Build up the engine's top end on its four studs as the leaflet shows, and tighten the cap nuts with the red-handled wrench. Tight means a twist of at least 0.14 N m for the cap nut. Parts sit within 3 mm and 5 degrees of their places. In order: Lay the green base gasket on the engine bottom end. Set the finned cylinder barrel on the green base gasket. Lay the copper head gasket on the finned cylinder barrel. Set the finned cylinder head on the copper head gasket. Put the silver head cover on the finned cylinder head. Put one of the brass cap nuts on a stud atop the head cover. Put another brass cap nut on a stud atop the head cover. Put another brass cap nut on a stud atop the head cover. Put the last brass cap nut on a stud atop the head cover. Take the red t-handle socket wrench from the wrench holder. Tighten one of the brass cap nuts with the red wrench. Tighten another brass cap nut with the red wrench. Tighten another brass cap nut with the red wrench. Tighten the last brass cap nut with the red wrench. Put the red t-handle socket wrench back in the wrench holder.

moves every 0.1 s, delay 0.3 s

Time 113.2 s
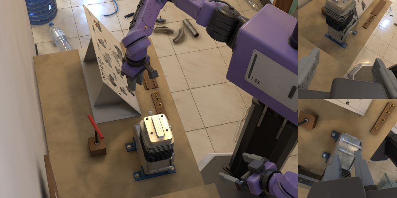C553 R504828508502600501555498583025e531780586 L576808417448560561576500565094e689762379

R505541522500479500500
R510542520500479500500
R516542518500479500500
R523543516500479500500
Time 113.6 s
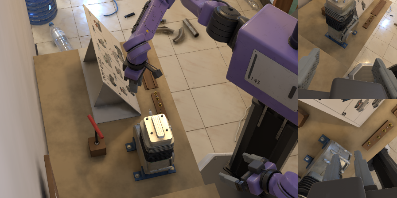C553 R504842516502600502533498594025e539781591 L576808417448560561576500565094e689762379

R527544514500480501500
R530546512500481500500
R530547511500482500500
R532548508500483500500e502501501
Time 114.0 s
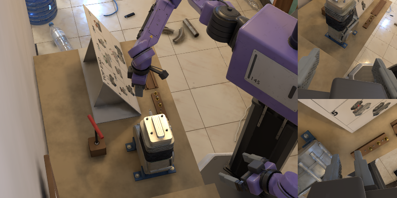C553 R510857522501600502509497600025e545781594 L576808417448560561576500565094e689762379

R534548505500485500500
R535547502500487500500
R533544500500489500500
R526535500499492500500e488508493
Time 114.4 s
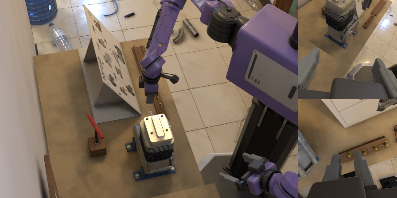C553 R521873525501600503489497599025e545781595 L576808417448560561576500565094e689762379

R519525500499495500500
R510513500
hold
hold
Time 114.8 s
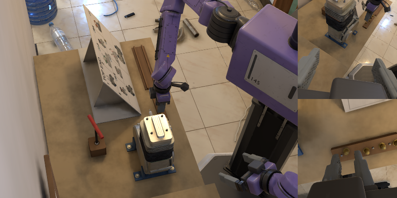C553 R530886526500600503478497598025e541783592 L576808417448560561576500565094e689763379

hold
R501502499500501500495
R501504499500502500500
R501507499500504500500
R500509499500505500500
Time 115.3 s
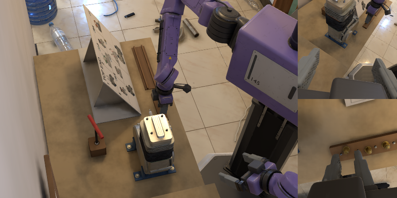C553 R531888526500600502478498597025e540784592 L576808417448560561576500565094e689763379

R500511499500507500500
R501512499500507500500
R500510499500506500500e502509498
R500508500500504500500
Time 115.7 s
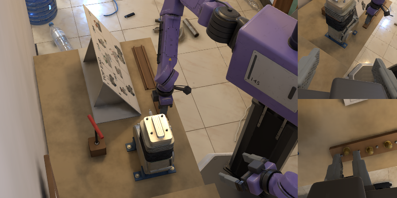C553 R532890525500600503482498598020e539785591 L576808417448560561576500565094e689763379

R500504500
hold
R500500500500501500500
hold
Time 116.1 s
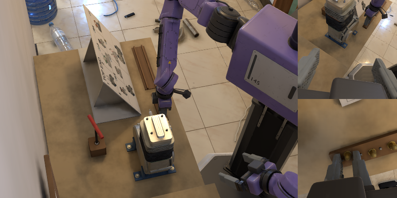C553 R532893525500600503489497599020e540788590 L576808417448560561576500565094e689762379

hold
hold
R500500500500500500497
R500499500
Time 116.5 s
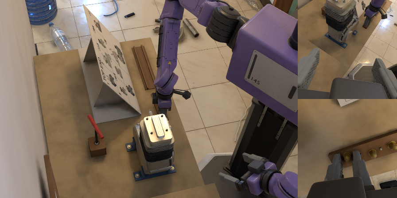C553 R532894525500600503490497599020e540788590 L576808417448560561576500565094e689762379

R500499500500500500497
hold
R500499500500500500497
hold
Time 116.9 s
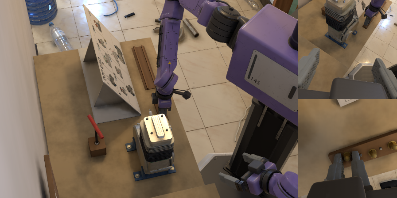C553 R532893525500600503490497599014e540788590 L576808417448560561576500565094e689762379

R500500500500500500497
hold
hold
hold
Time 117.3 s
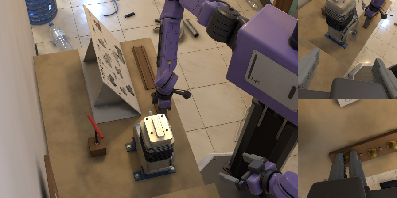C553 R532893525500600503490497599009e540788590 L576808417448560561576500565094e689762379

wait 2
R499494501
R498486501
R494472502e510485509
R488460501
R480453502
R474451501e516485509
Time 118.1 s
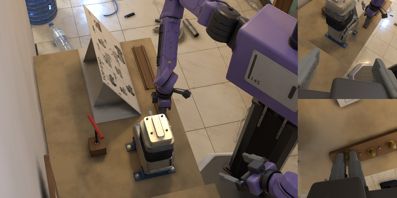C553 R531891525501600502490498599009e541785592 L576808417448560561576500565094e689762379

R470452500
R468453497
R467454495
R466453492
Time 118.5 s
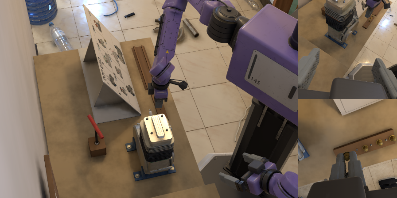C553 R525875526500600502490498599009e546780595 L577808417448560561576500565094e689762379

R468452489
R470451486500499500500e485500494
R476449484
R481447481500498500500
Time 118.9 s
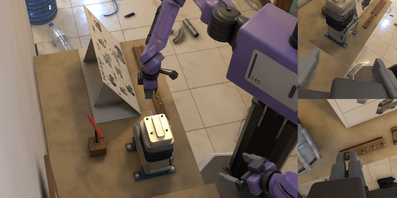C553 R514860524500600502490498599009e545778595 L576808417448560561576500565094e689762379

R488446477
R493447474500498500500
R499448471500497500500
R504450468500497500500
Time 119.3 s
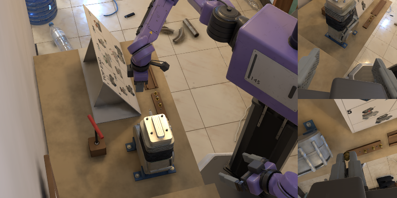C553 R506842518500600502488498599009e539777592 L576808417448560561576500565094e689762379

R509456465500496500500
R512463462500496500500
R516471458500496500500
R520476455500496499500
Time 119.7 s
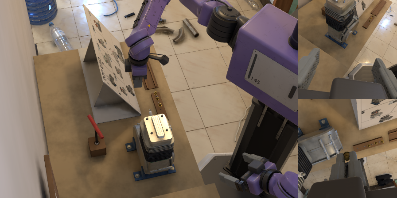C553 R506825508500600502485498599009e530775586 L576808417448560561576500565094e689762379

R524481452500496499500
R528484451500496500500
R530488451500496500500
R532492451500496500500
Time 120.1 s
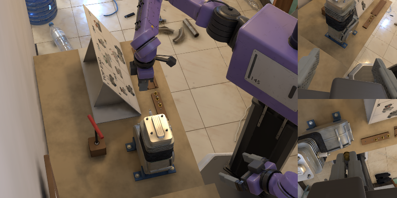C553 R511815495500600503481497598009e517770574 L576808417448560561576500565094e689762379

R531499452499496499500e475485447
R530506453499497499500
R525515457499497499500
R520521463
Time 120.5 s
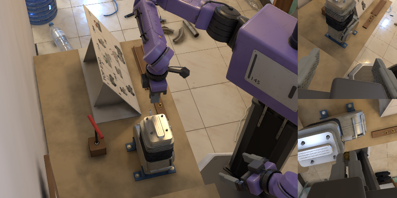C553 R522811478500600504476496597009e507762557 L576808417448560561576500565094e689762379

R513521474
R509517484
R504510492
hold
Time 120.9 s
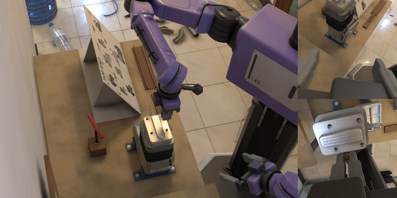C553 R530816465500600504473497596009e502761541 L576808417448560561576500565094e689762379

hold
hold
hold
R500501500
